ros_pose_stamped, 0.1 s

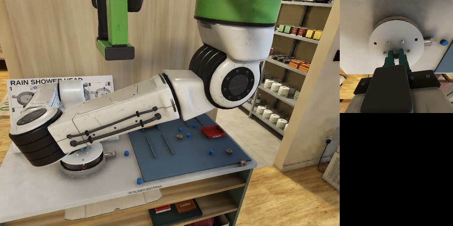R 745 266 935, 0 0 -100, 7 -100 0, 17. Base. Camera -5 287 1463, 78 -41 -47, -43 -90 7
pose: {position: {x: 0.7451, y: 0.2660, z: 0.9347}, orientation: {x: -0.999, y: -0.037, z: -0.001, w: 0.002}}
gripper: {position: 0.0170}
base: {forward: 0.0000, left: 0.0000, turn_left: 0.000}

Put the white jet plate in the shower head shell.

pose: {position: {x: 0.7449, y: 0.2662, z: 0.9302}, orientation: {x: -0.999, y: -0.037, z: -0.002, w: 0.002}}
gripper: {position: 0.0092}
